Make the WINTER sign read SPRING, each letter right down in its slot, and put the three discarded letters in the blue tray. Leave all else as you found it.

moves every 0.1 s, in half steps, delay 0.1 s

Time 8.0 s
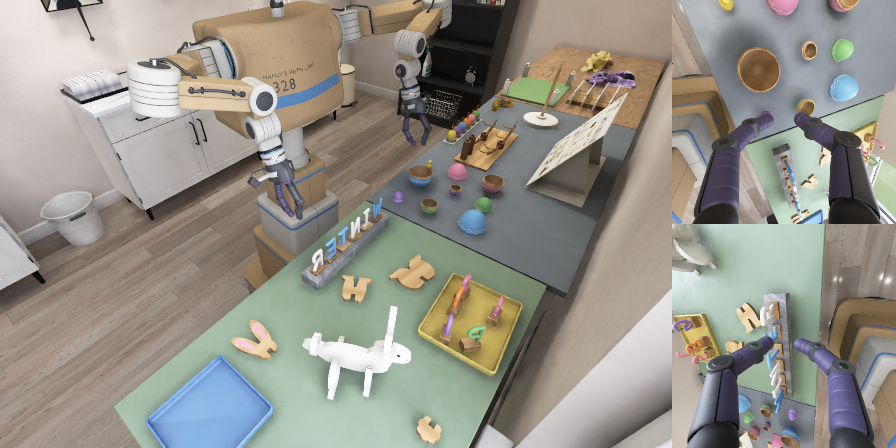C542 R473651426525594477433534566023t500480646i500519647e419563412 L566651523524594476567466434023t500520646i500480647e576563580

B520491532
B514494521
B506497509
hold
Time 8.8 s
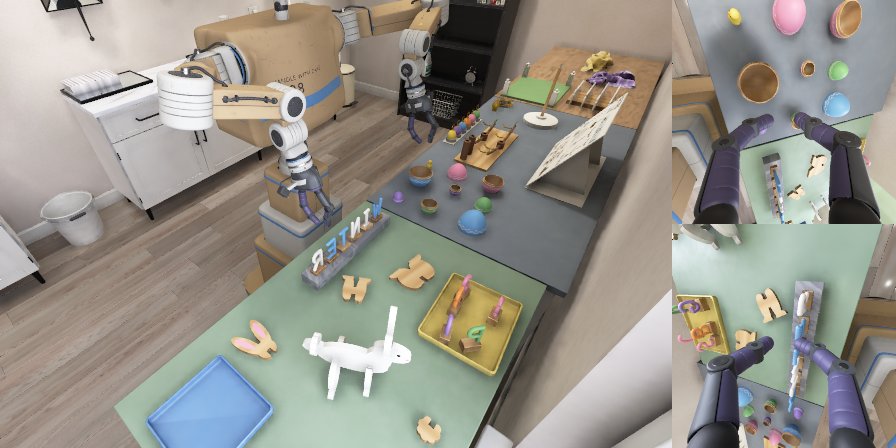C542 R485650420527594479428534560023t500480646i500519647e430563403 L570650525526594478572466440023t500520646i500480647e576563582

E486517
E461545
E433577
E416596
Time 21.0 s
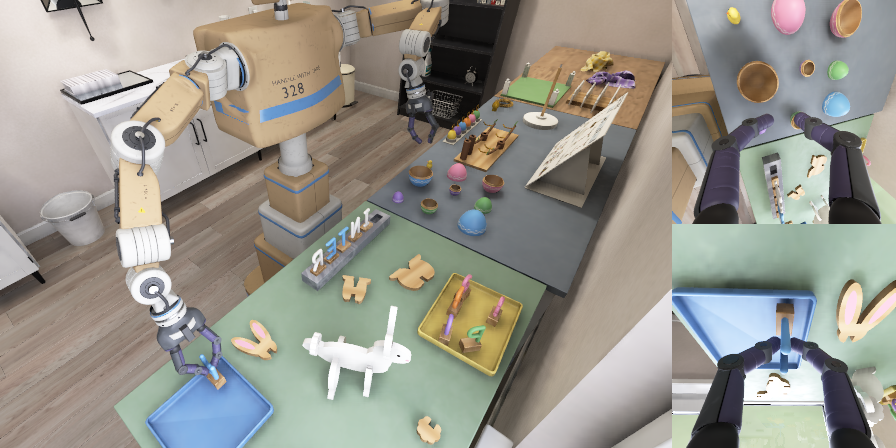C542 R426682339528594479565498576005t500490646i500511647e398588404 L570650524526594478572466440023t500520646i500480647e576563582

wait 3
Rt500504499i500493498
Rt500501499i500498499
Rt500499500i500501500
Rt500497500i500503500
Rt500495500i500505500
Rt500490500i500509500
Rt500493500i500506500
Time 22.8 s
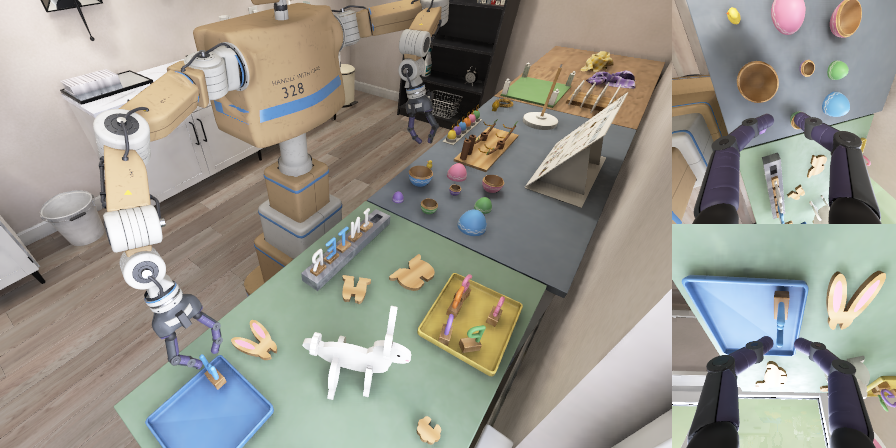C542 R428668342527594480561499579024t500479646i500520647e390580406 L570650524526594478572466440023t500520646i500480647e576563582

R573472598502460508500t500501500
R583486612504450509500
R589494618505444508500e521488489
R590496620505440508500
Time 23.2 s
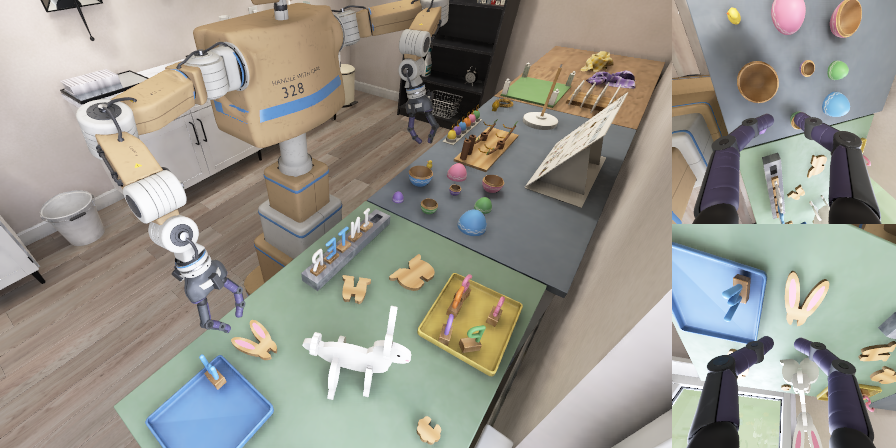C542 R443664362526596489535502594023t500480646i500520647e389577406 L570650524526594478572466440023t500520646i500480647e576563582

R590496620504436505500
R589496618505436503500
R590498620504434500500
R590498620506434499500
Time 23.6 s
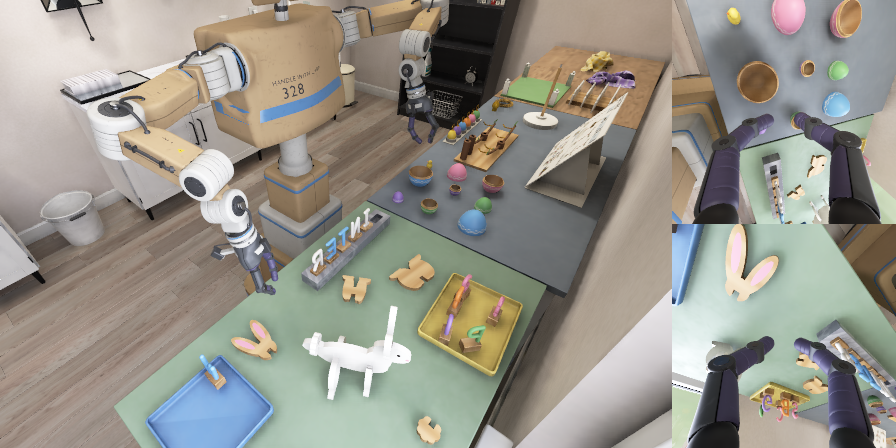C542 R462664386524597502491500600023t500480646i500520647e399576403 L570650524526594478572466440023t500520646i500480647e576563582

R587498621507436497500
R589498622506438494500e591498491
R590498620505442492500e596496497
R587496616505448492500
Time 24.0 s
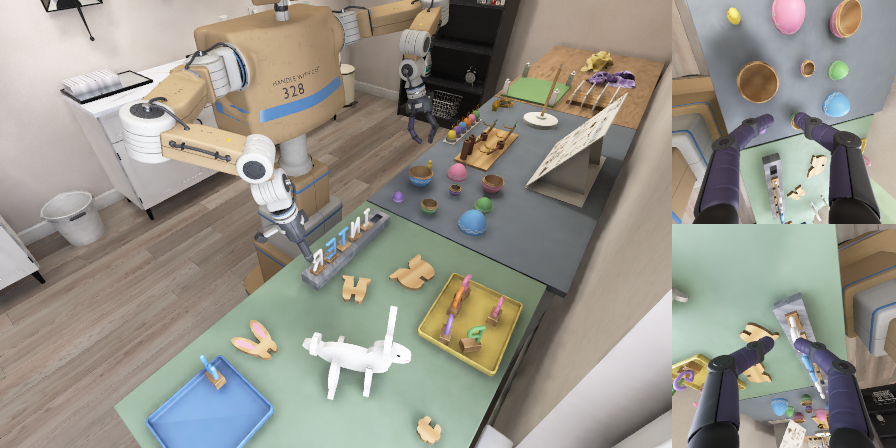C542 R481664411523596516448498586023t500480646i500520647e417576401 L571650524526594478572466440023t500520646i500480647e576563582

R580500609505456492500
R569506598504466493500
R551512572503478495500
R530514542500488496500
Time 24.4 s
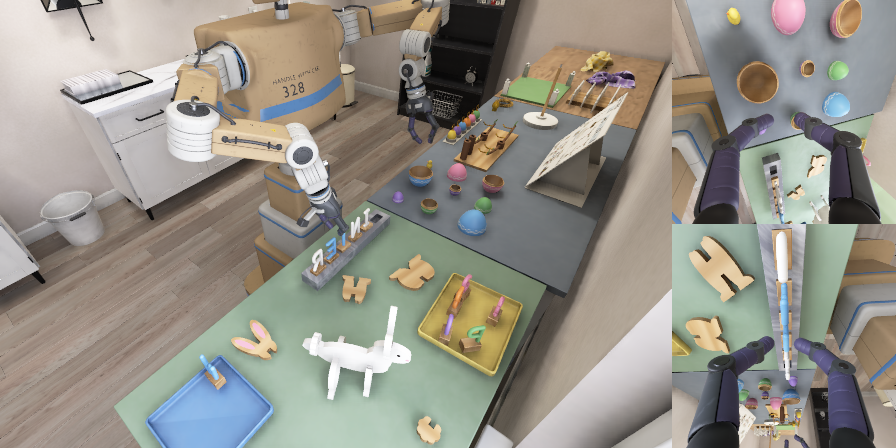C542 R497665432521595525426499567023t500480646i500520647e434578403 L571651524526594478572466440023t500520646i500480647e576563582

R512510519500494496500
hold
hold
hold
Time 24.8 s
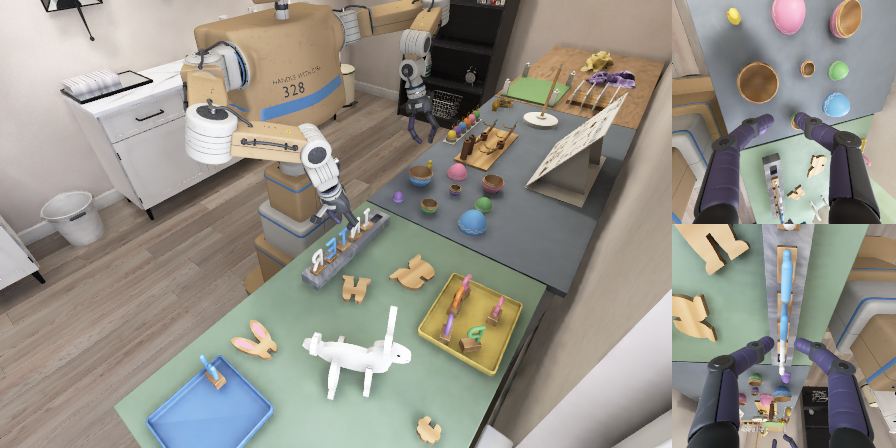C542 R500667436522594526423500564023t500480646i500520647e436580404 L571651525526594478572466440023t500520646i500480647e576563582

hold
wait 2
R496498500
hold
hold
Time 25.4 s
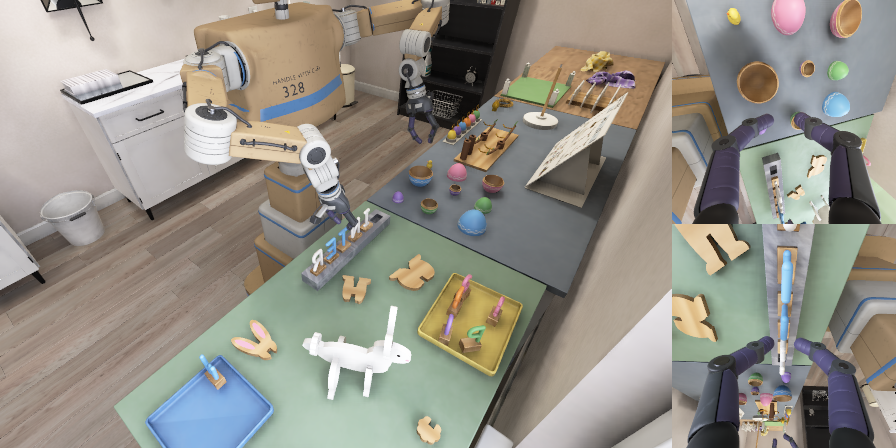C542 R499667436522594526423500564023t500480646i500520647e435580404 L571651525526594478572466440023t500520646i500480647e576563582

R497498501
hold
R497500501
R497510501
R498522499
R498528499
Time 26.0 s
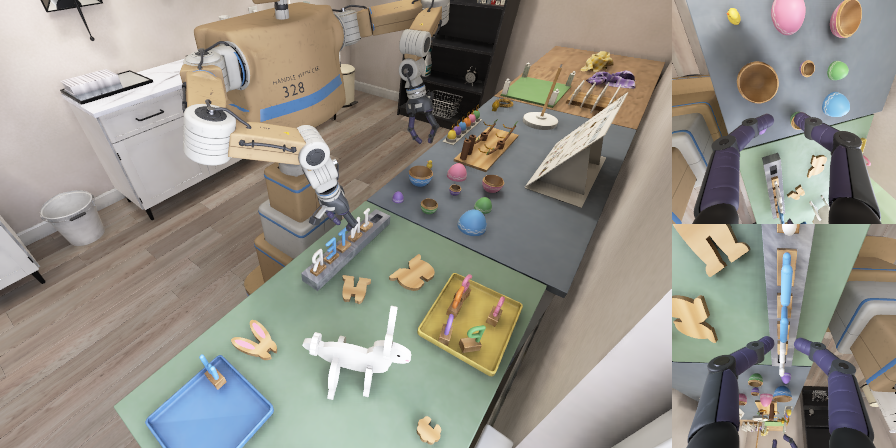C542 R499669435522594526423500564023t500480646i500520647e436581404 L571651525526594478572466440023t500520646i500480647e576563582

R499528502500500500500
R498516503
hold
hold
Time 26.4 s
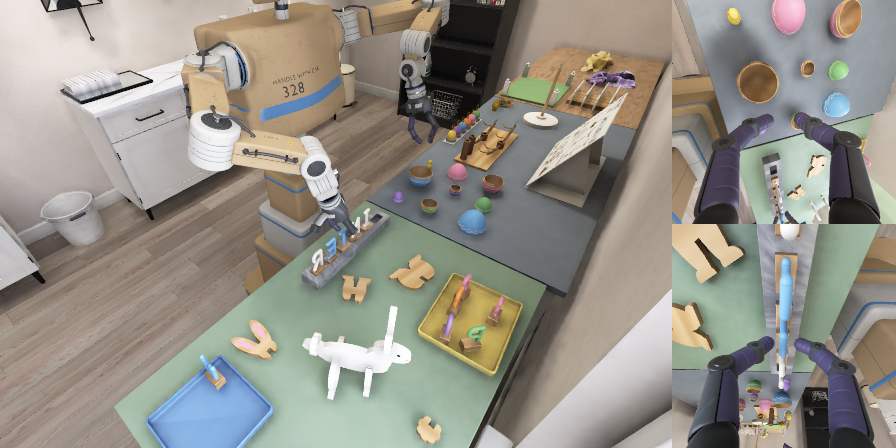C542 R499674435522594526423500564023t500480646i500520647e436584404 L571651525526594478572466440023t500520646i500480647e576563582

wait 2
Rt500506500i500494500
hold
Rt500506500i500494500
Rt500506500i500494500
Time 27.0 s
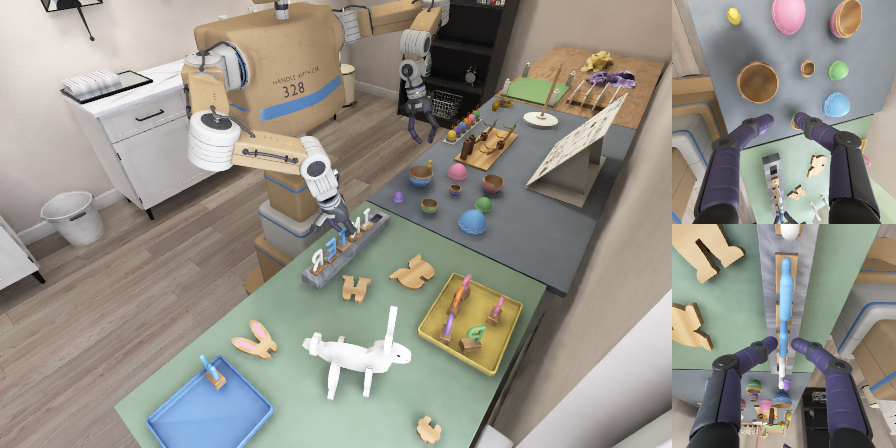C542 R499674435522594526423500564012t500486646i500515647e436584404 L571651525526594478572466440023t500520646i500480646e576563582

Rt500506500i500494500
Rt500506500i500494500
Rt500503498i500495497
Rt500505497i500491496
R499494502 L495500492500500504500
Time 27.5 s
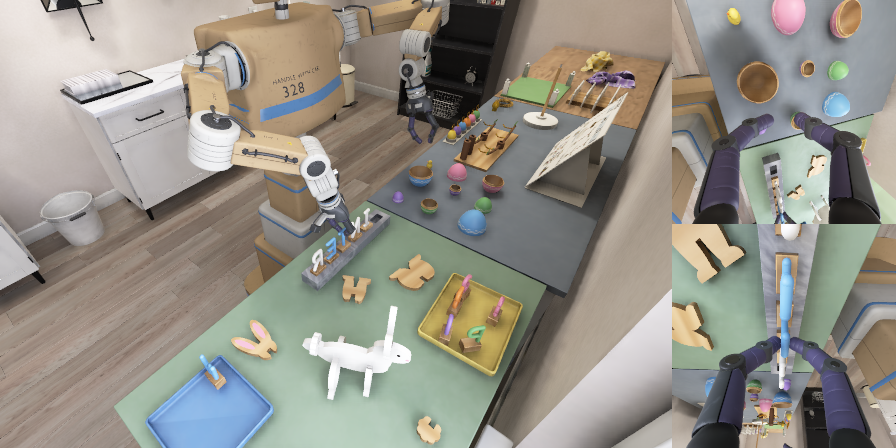C542 R499674435522594526423500564007t500489647i500512647e436584404 L571651525526594478572466440023t500520646i500480647e576563582

R500480500t500507497i500490496 L492508471498502511500
R500462500 L489516450498502522500
R497442501 L487524435497504536500
R496426502 L486526425495506546500
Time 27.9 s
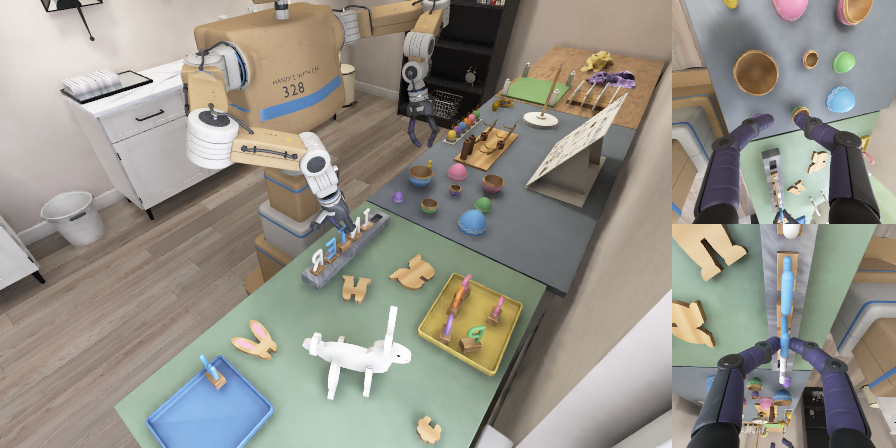C542 R499669435522594526423500564006t500490646i500512647e435580404 L569653517515596477575474439023t500520646i500480647e576566578

R499408502e494444498 L486528418492506550500
R497410498502502501500 L487526423494504543500
R490426486502508501500 L488520440494504532500
R477446465502518501500 L491512459495502518500
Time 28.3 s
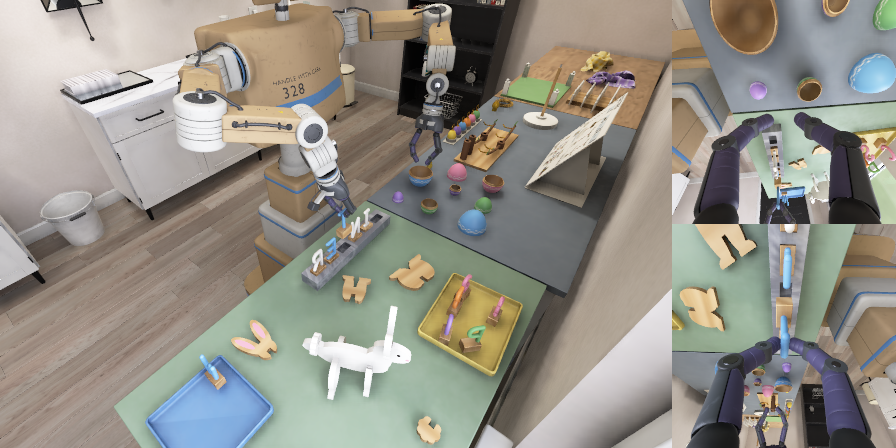C542 R499652435523594526424500565006t500490646i500512647e431570403 L566660501483595475578497437023t500520646i500480647e576574569

R461464435500532500500 L493504481
R445478411500546500500
R437490397500556500500
R436496391501564503500
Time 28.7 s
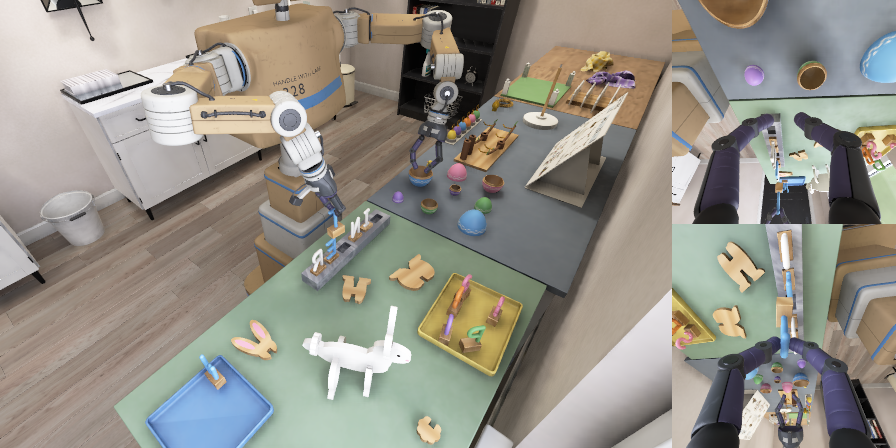C542 R491646420529594520443500582006t500490646i500512647e415569401 L564661497478594473577500436023t500520646i500480647e576575567

R439498393499568502500e427502504
R444498401499568502500
R443496403500570500500
R443498403500570500500
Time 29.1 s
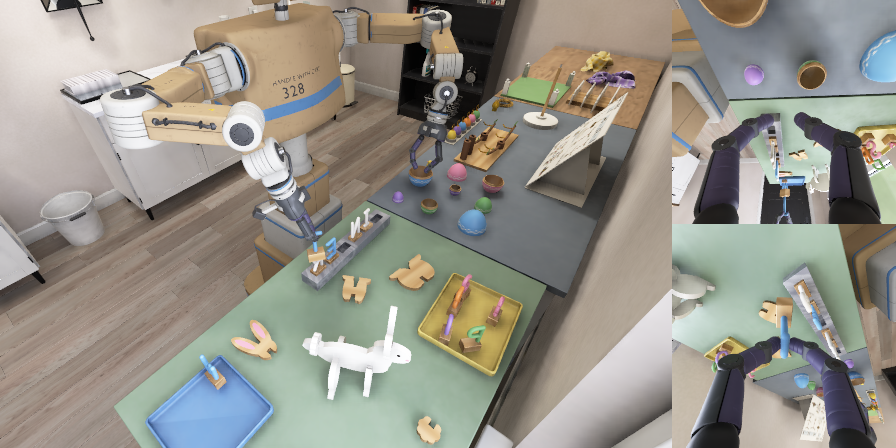C542 R478646397534594505488499599006t500490646i500512647e400571403 L564661497478594473577500437023t500520646i500480647e576575567

R442498400497570501500
R444498398497566501500
R441498394499564502500
R443502398499558502500
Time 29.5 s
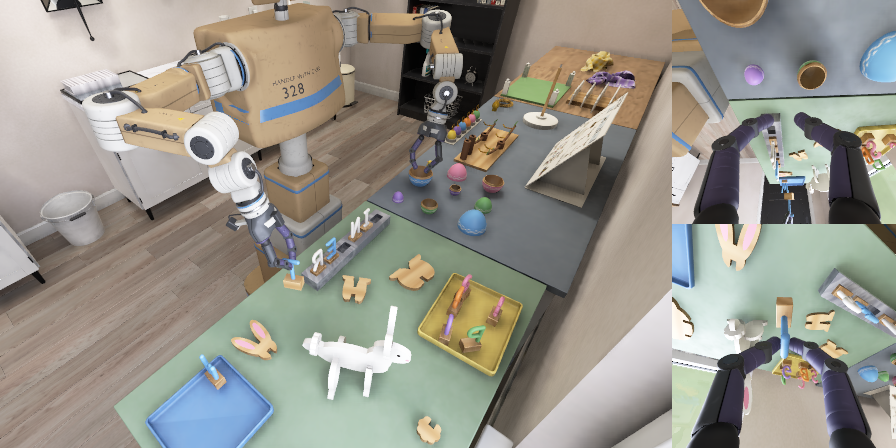C542 R466646375533594489536499593006t500490646i500512647e394572404 L564661497478594473577500437023t500520646i500480647e576575567

R453508414497546501500
R463516434497532501500
R477522462497520501500
R491520485497510501500
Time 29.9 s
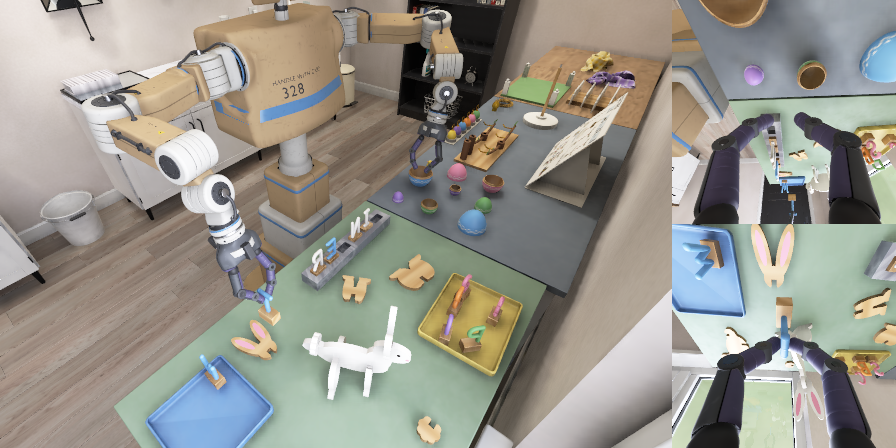C542 R456649358527594480562499578006t500490646i500512647e395574404 L564661497478594473577500437023t500520646i500480647e576575567

R498510496
hold
hold
hold
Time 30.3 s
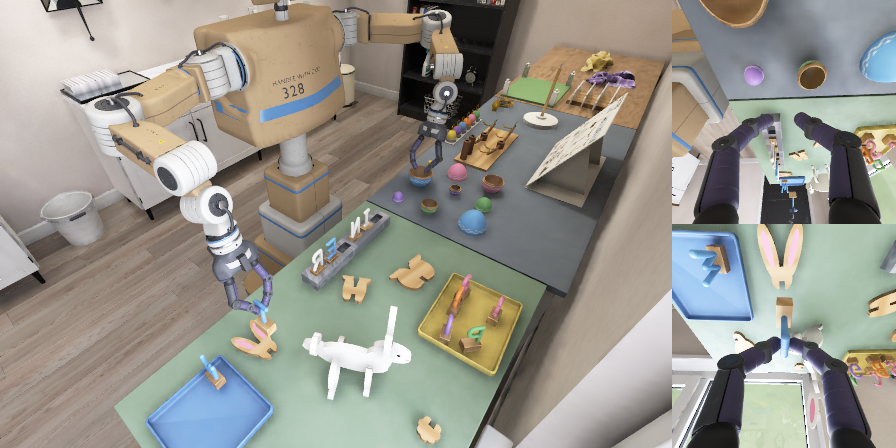C542 R456651357527594478564499577006t500490646i500512647e395574404 L564661497478594473577500437023t500520646i500480647e576575567

hold
hold
R501494506 L501498506
hold
hold
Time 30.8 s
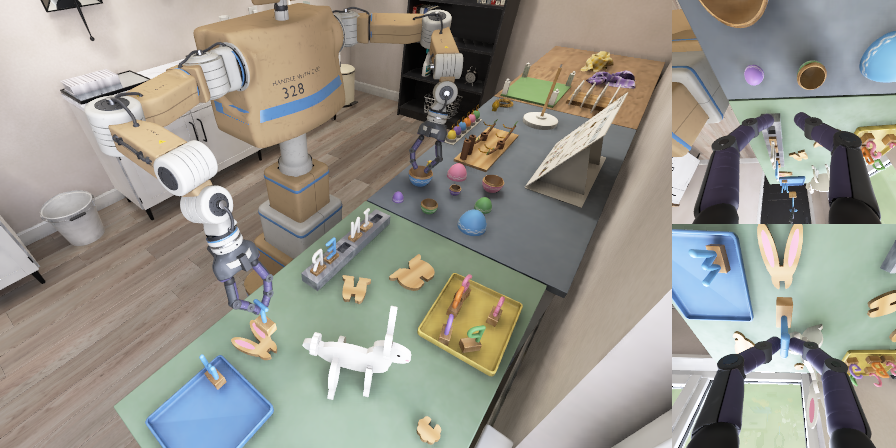C542 R456651357527594478564500577006t500490646i500512647e395574404 L565661497478594473577500437023t500520646i500480647e576575568

hold
B500498500
B499491500
B496480500
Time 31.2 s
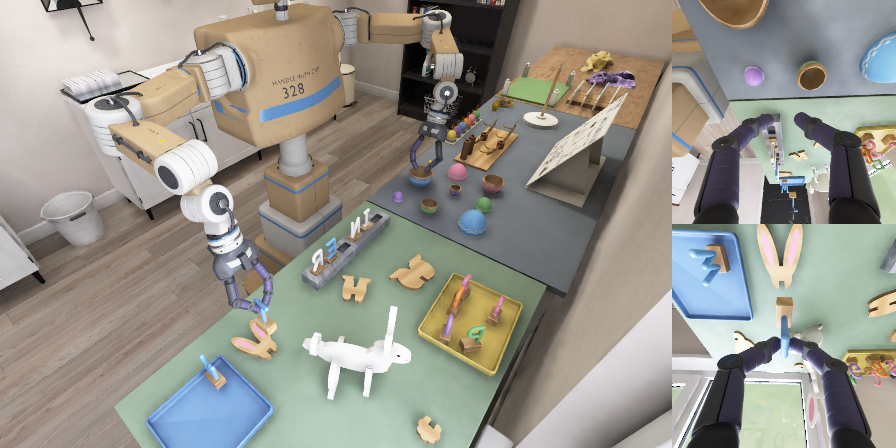C542 R456651356526594478564500577006t500490646i500512647e394574403 L564661497478594473577500437023t500520646i500480647e575575567

B494469500
B492459500
B491451499
B490445499
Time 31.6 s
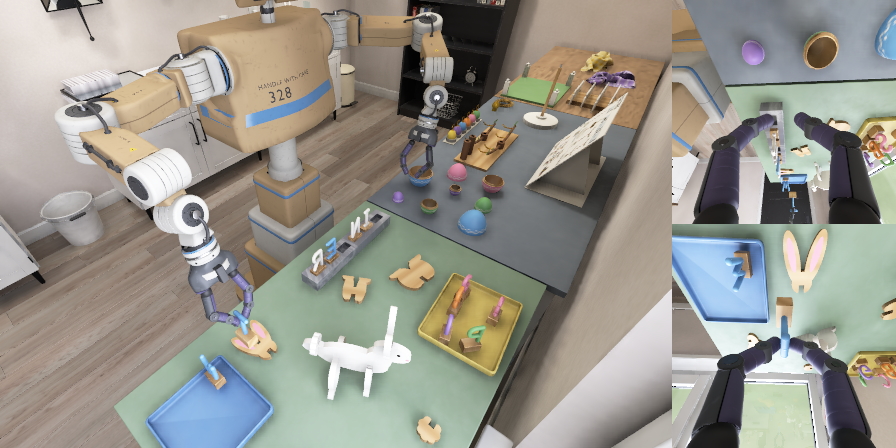C542 R443651346526594478564500577006t500490646i500512647e381574393 L551661486478594473577500436023t500520646i500480647e562575556

B489442499
B488440499
B489443499
R500496504 B490448499
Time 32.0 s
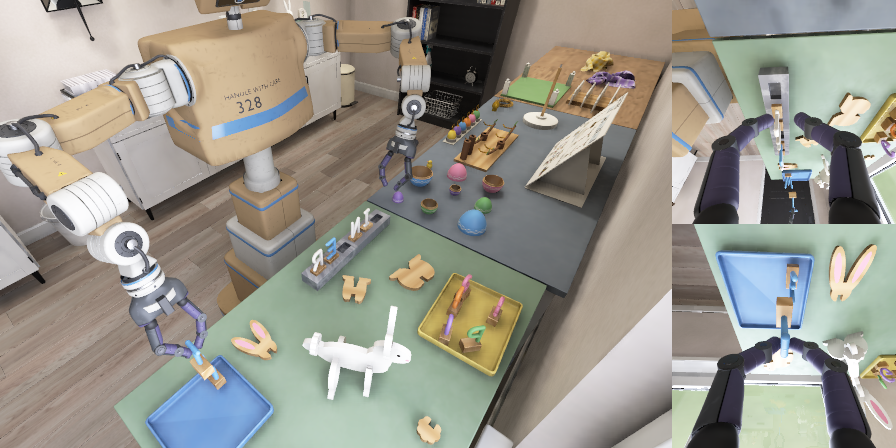C542 R423651330527594478564499576006t500490646i500512647e362574377 L532661470478594474577500436023t500520646i500480647e544575540

B491453499
B492461499
B494471499
B497483500
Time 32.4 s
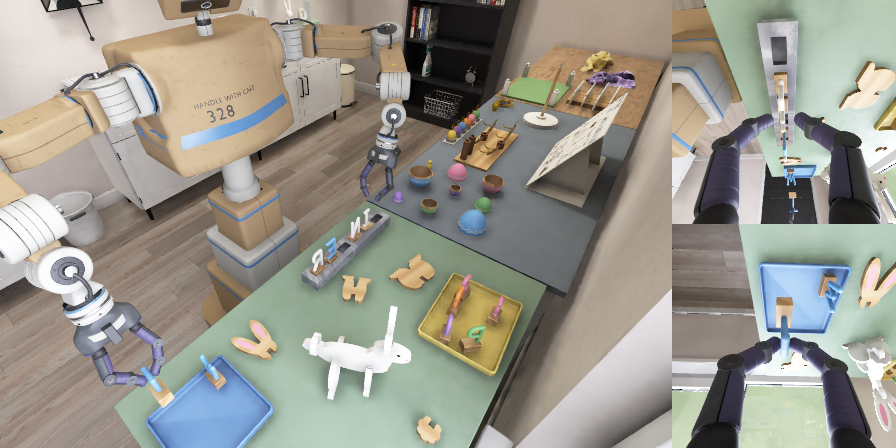C542 R410651319527594478565499576006t500490646i500512647e349574367 L519661459478594474577500436023t500520646i500480647e531575530

hold
hold
hold
hold
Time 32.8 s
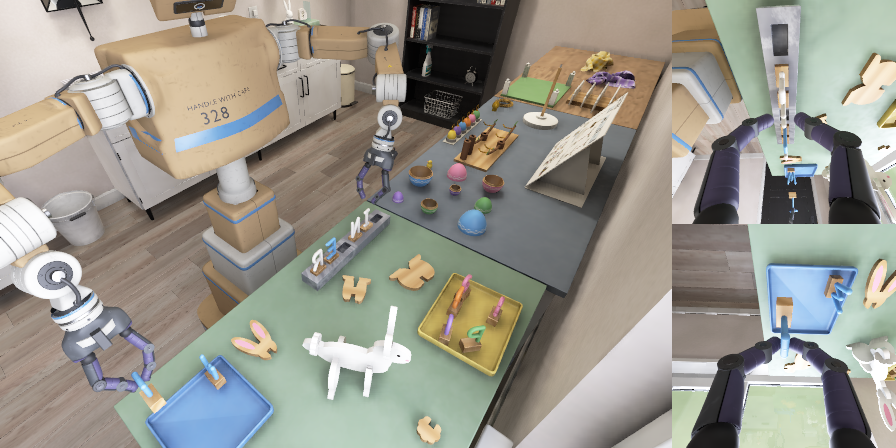C542 R410651318526594478564500576006t500490646i500512647e348574365 L519661459478594473577500436023t500520646i500480647e530575528

hold
hold
hold
hold
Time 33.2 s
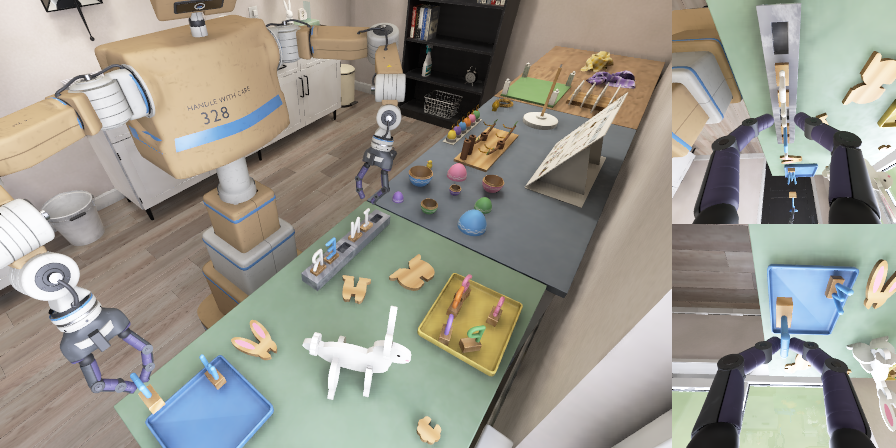C542 R409651318527594478565499576006t500490646i500512647e348574365 L518661458478594474577500436023t500520646i500480647e530575528

R498506503501500498500
R493522503
R493546503500498496500
R496562502
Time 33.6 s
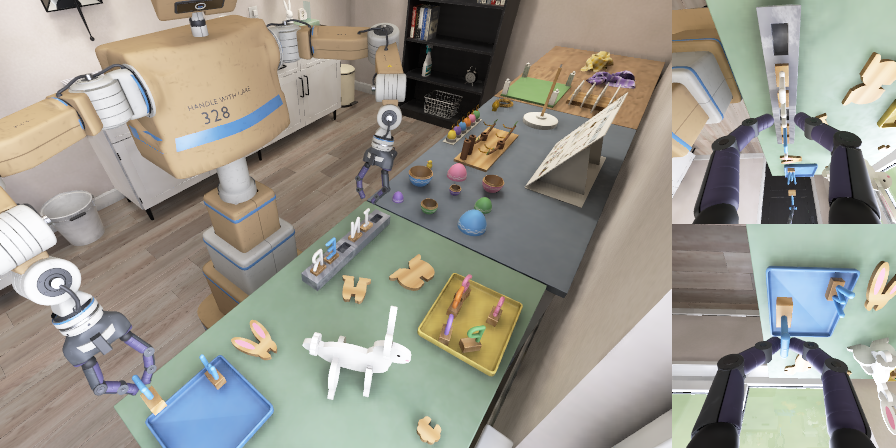C542 R409656318528594479564498577006t500490646i500512647e348576366 L518661458478594473577500436023t500520646i500480647e530575528

R498568503499498497500
R500562504
R500544504
R500528504
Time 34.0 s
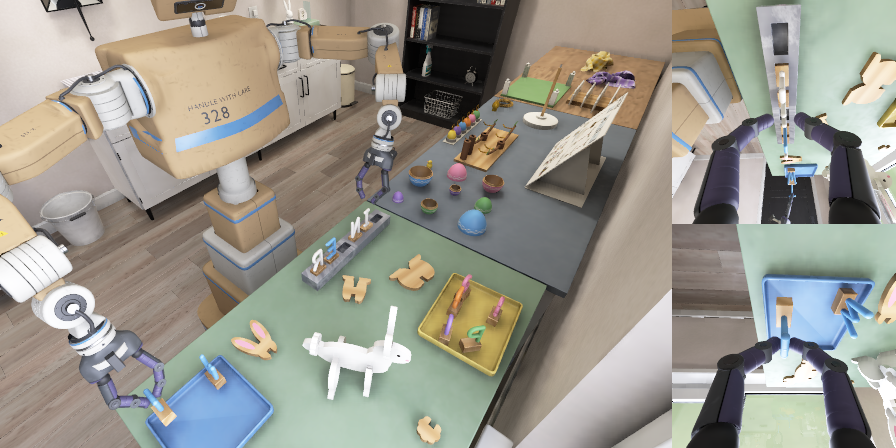C542 R408670318529593479564497577006t500490646i500512647e349581365 L518661458478594473577500436023t500520646i500480647e530575528

R500512504
hold
hold
hold
hold
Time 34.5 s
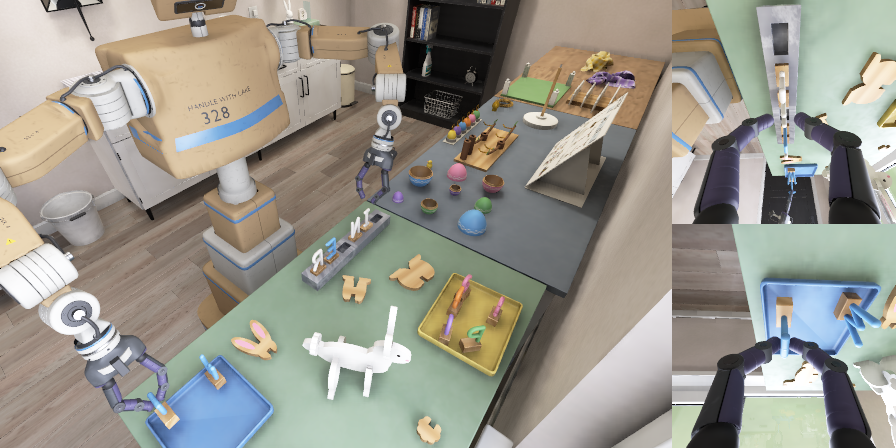C542 R408672318529593479564497577006t500490646i500512647e350582365 L518661458478594473577500436023t500520646i500480647e530575528

hold
hold
R499496502
hold
R498496503
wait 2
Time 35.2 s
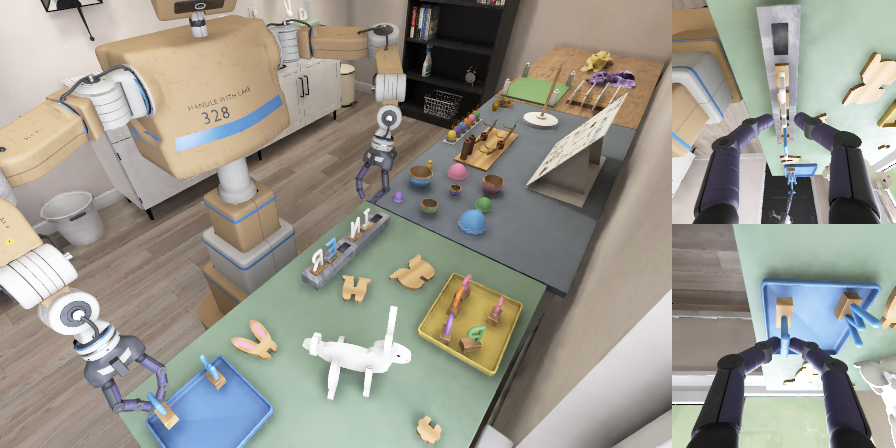C542 R408672318529593479564497577006t500490646i500512647e349582365 L518661458478594473577500436023t500520646i500480647e530575528

R499504502501500498500
R498512503
R498520503
R498520503498500499500
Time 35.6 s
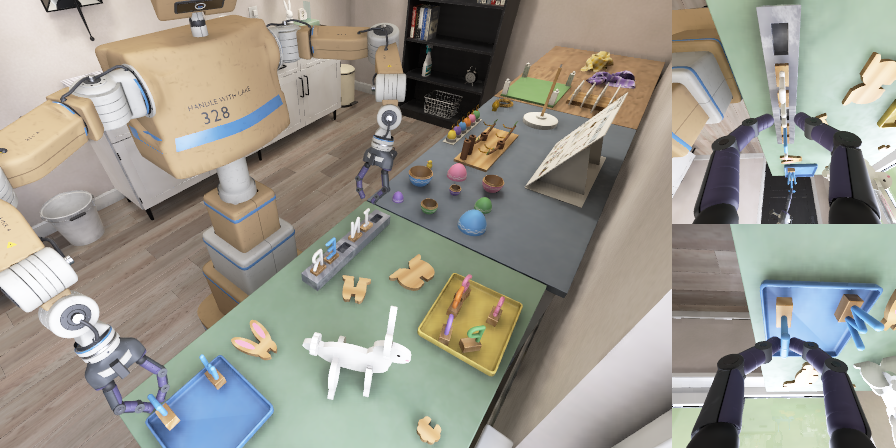C542 R408675318530593480564496577006t500490646i500512647e350583365 L518661458478594473577500436023t500520646i500480647e530575528

R499516502
R501508503
R501502503
hold
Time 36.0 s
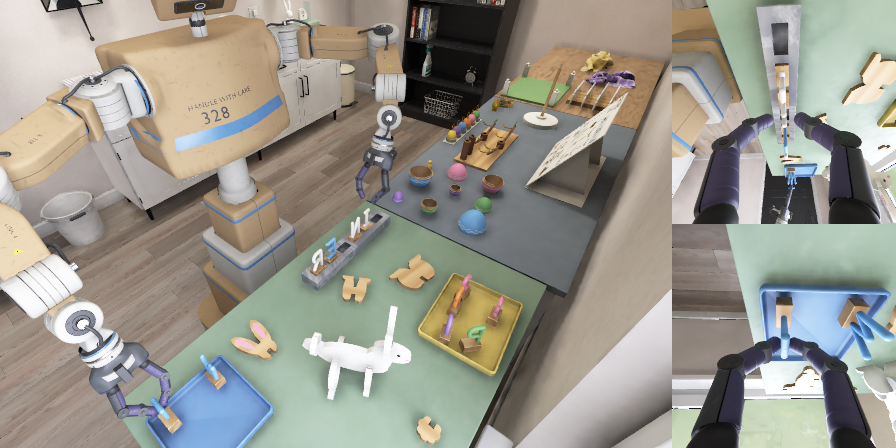C542 R408677318530593479563497577006t500490646i500512647e351584365 L518661458478594473577500436023t500520646i500480647e530575528

hold
Rt500505499i500492498 L497510501
Rt500502499i500497499 L498522499
Rt500499500i500501500 L498528499
Rt500497500i500503500 L499524497
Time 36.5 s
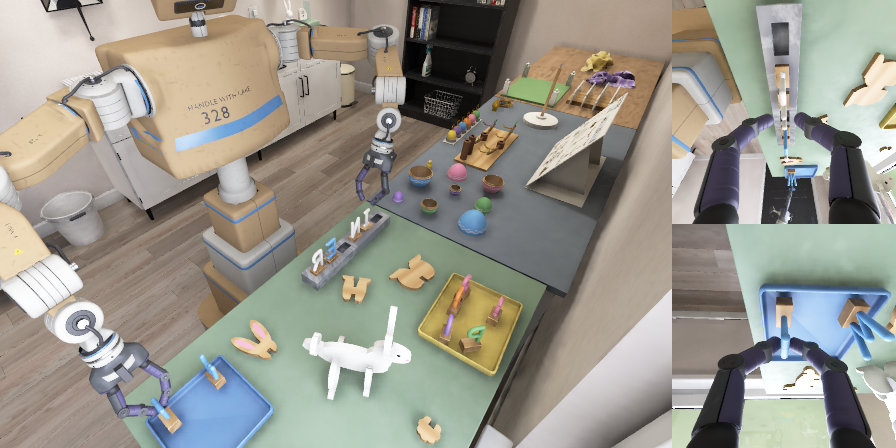C542 R408677318530593479563497577006t500489646i500512647e351584365 L518664458478594474577500436023t500520646i500480647e529577527

Rt500495500i500505500 L500514500
Rt500491499i500508499
Rt500493500i500506500
R500492504i500503500 L498498503
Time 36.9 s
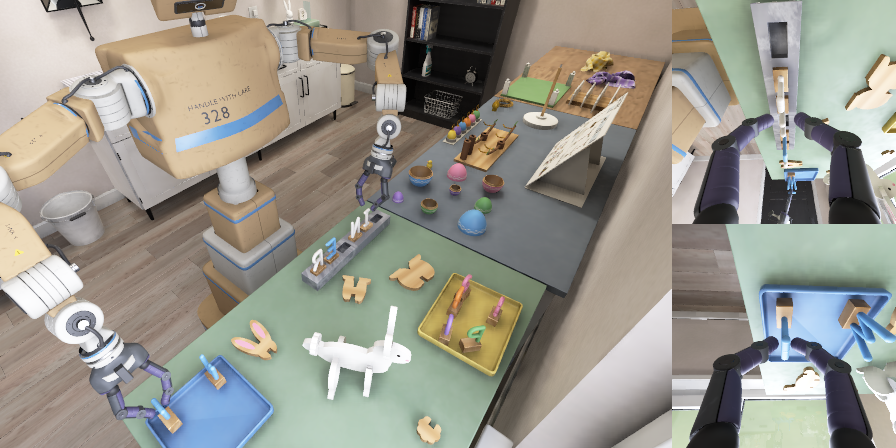C542 R408678318530593479563497577019t500482646i500518647e351584365 L518667457478594474577500436023t500520646i500480647e529579526

R500476504t500499500
R499458502
R499448502
R499452502
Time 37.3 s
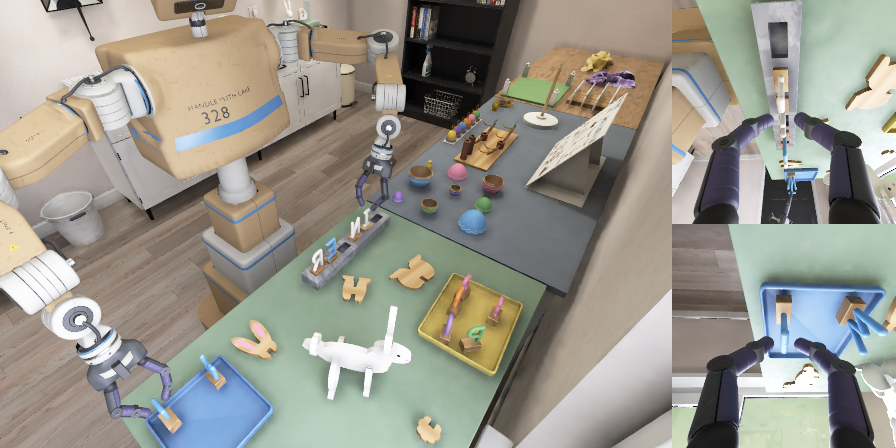C542 R408672318530593479564497577023t500480646i500520647e348582366 L518667457478594473577500436023t500520646i500480647e529579526

R501470503
hold
hold
hold
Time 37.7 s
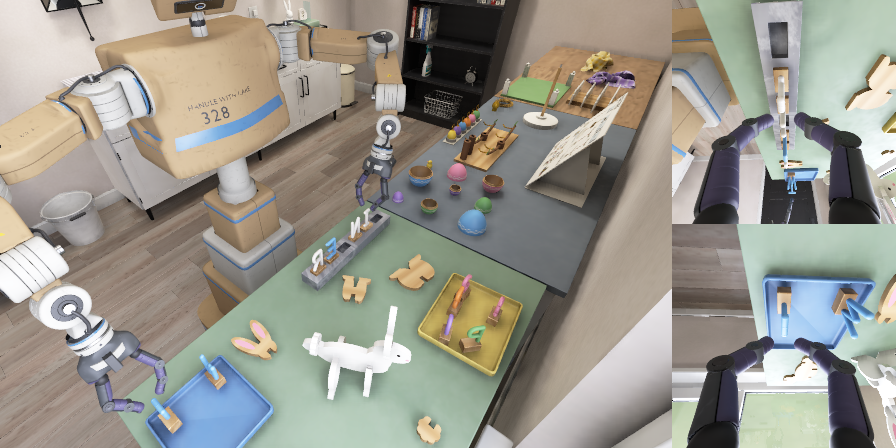C542 R408668318530593479563497577023t500480646i500520647e348581366 L518667457478594473577500436023t500520646i500480647e529579526

hold
L500510507
L500524512
L499530509
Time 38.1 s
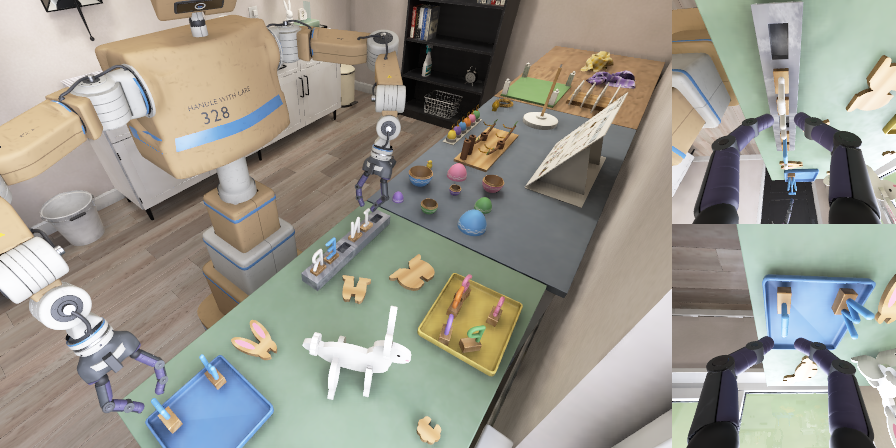C542 R408668318530593479563497577023t500480646i500520647e348581366 L518670458478594474577500436023t500520646i500480647e529580527

L500526504
L498516503
hold
hold
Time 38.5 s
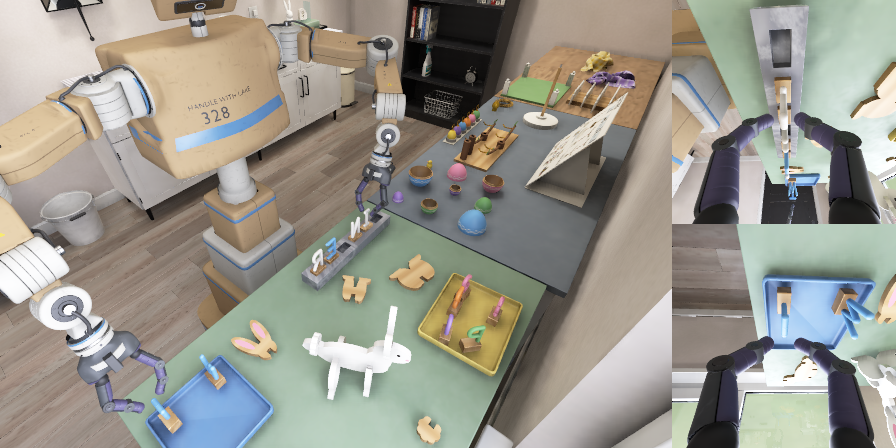C542 R408668318530593479563497577023t500480646i500520647e348581366 L518674458478594474577500436023t500520646i500480647e529583526

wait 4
L499498502
hold
hold
hold
Lt500495500i500505500
hold
Lt500495500i500505500
Lt500495500i500505500
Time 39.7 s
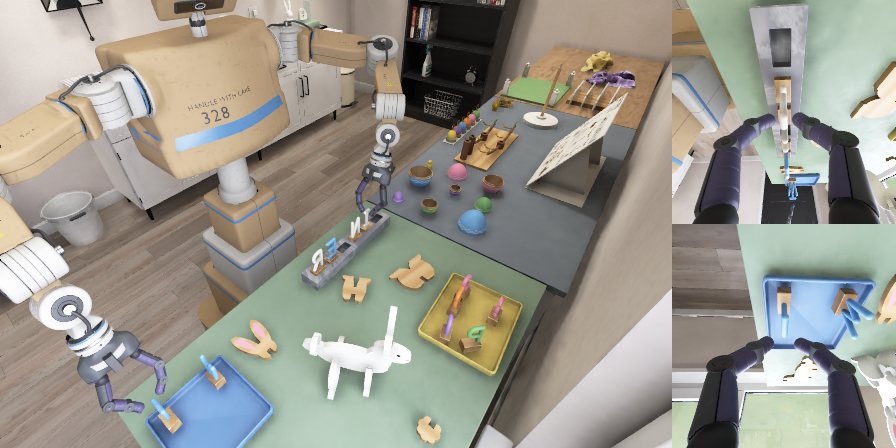C542 R408668318530593479563497577023t500480646i500520647e348581366 L518674458478594473577500436015t500516646i500484647e529583526

Lt500495500i500505500
Lt500495500i500505500
Lt500498500i500505500
Lt500498499i500505498
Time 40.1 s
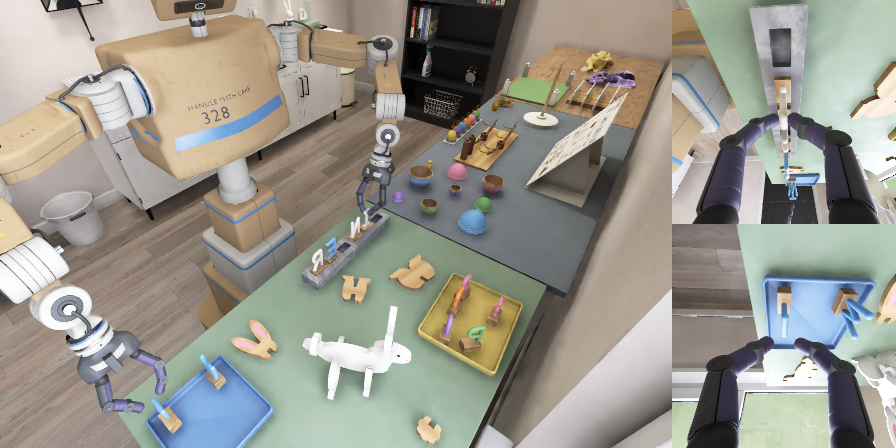C542 R408668318530593479563497577023t500480646i500520647e348581366 L518674458478594473577500436007t500512646i500488647e529583526

Lt500495497i500508496
Li500507496
R506496513500498500500 L498490503t500493498i500508497
R520494529499494502500 L498476503
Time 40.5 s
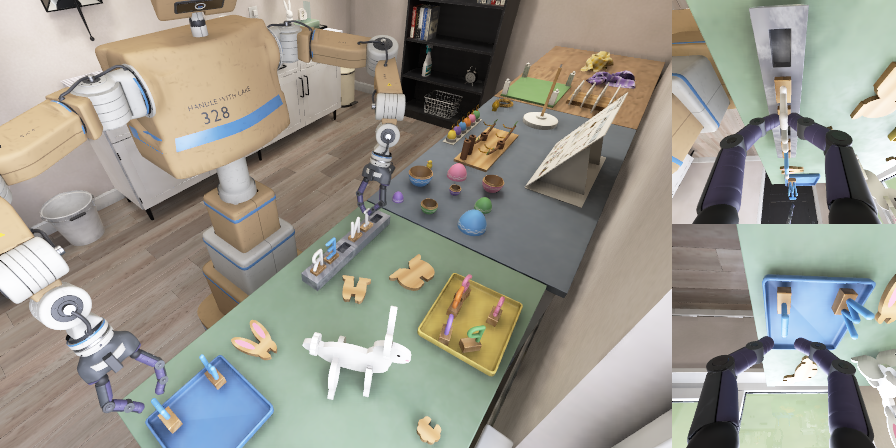C542 R408668319530593479563497577023t500480646i500520647e348581366 L518673458478594474577500436006t500511646i500489646e529582526

R539492555496486502500 L499456502
R560490582495476504500e520492494 L501434503t500495498
R575490603494466506500 L500418504
R585488614490456508500 L500406504
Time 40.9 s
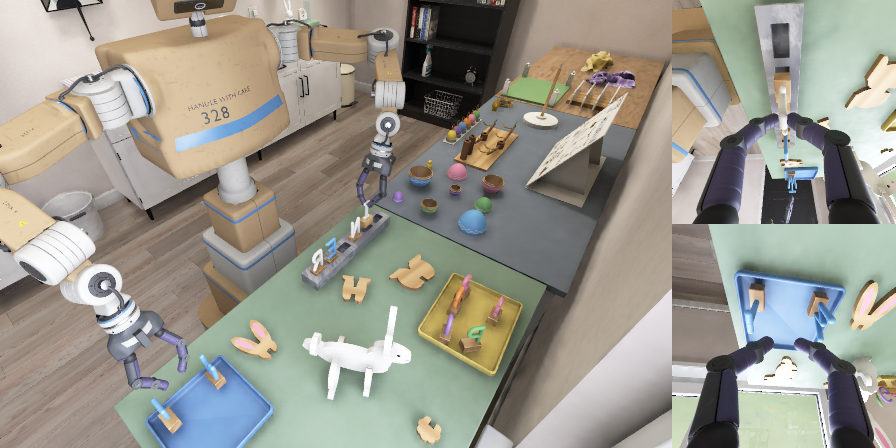C542 R420667333531593481550501586023t500480646i500520647e351580365 L518661458478594473577499436006t500511646i500488647e530575529

R587488618488450509500 L492412495
R586488615489446507500 L481432481
R587488618489442507500e592490492 L461454457504502498500
R584490616488440509500e605488497 L441474433508502495500
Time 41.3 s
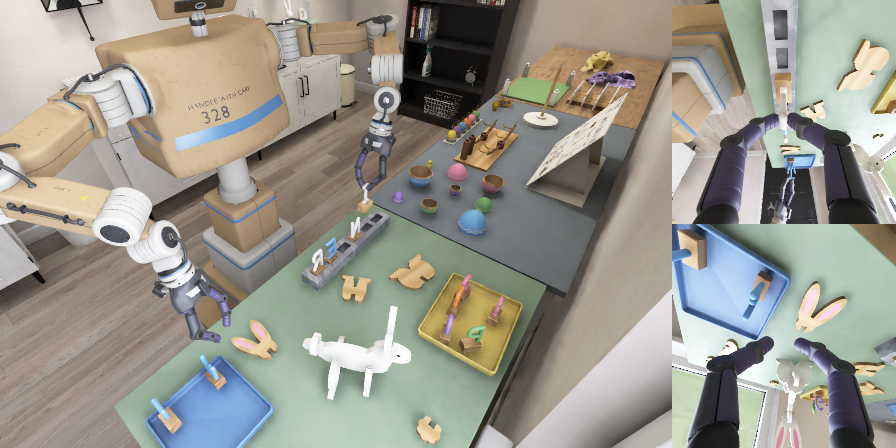C542 R438665357532593485514511598023t500480646i500520647e365579362 L514647454479594474577500436006t500511646i500488647e529568525

R585488617486438508500 L429488418509500494500e455484387
R584490616487438506500 L432504420507500493500e451494394
R585488617487440506500 L445520437504500493500e456506416
R586490619487442506500 L462542462
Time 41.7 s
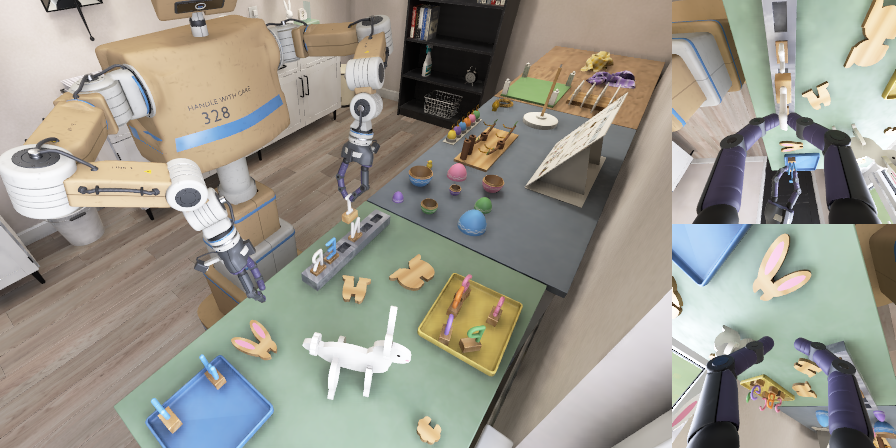C542 R456663381533594489470521593023t500480646i500520647e389577365 L501648438483596480577500436006t500511646i500488647e519566505

R587488618488446504500 L483560482501500498500
R587488618489448503500 L495578497
R585488614489454503500 L496578502
R575490603490464501500 L498558503
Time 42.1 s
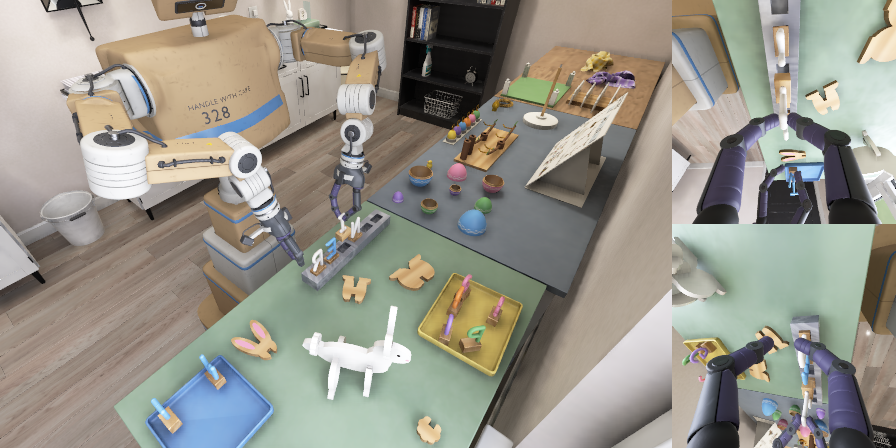C542 R474662404533594494438527573023t500480646i500520647e413576377 L499663435483597481576500436006t500511646i500488647e516575499

R557492583494474499500 L498532503
R540492560497484498500 L498512503
R521494534498492499500 L499500502
R508496514
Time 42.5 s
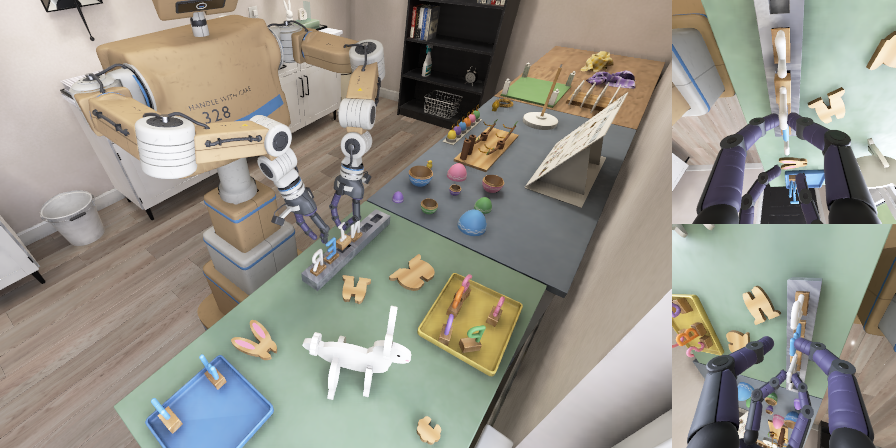C542 R484661418534594495428529564023t500480646i500520647e424576387 L499667435484597480576500436006t500511646i500488647e516578499

hold
hold
hold
hold
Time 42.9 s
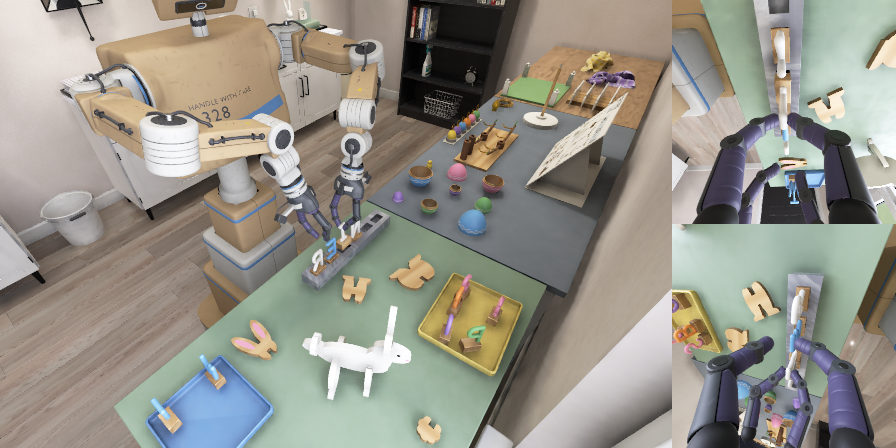C542 R484661418534594495428529564023t500480646i500520647e424576387 L499667435484597480577500436006t500511646i500488647e516578499

hold
hold
R497498501
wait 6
L497502501503498499500
L497508501506498499500
L497510501504498498500
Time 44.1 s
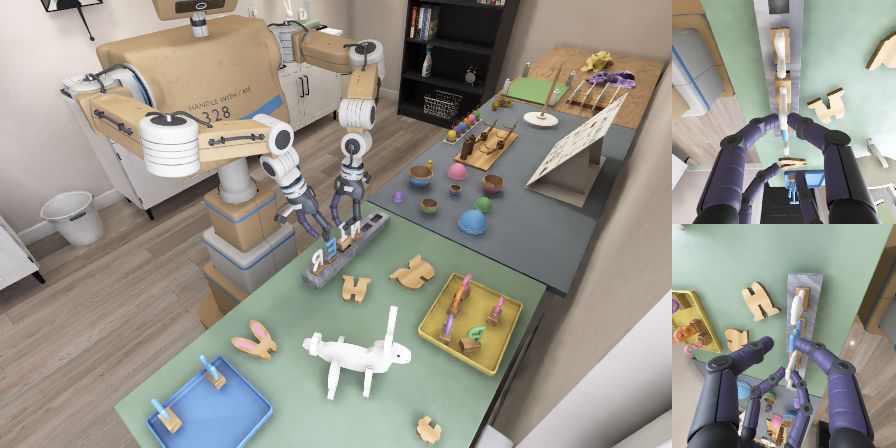C542 R484661418534594495428529564023t500480646i500520647e424576387 L499668435484597481577500436006t500511646i500488647e515579498

L497508501
L495504497
L493500496
L495498497
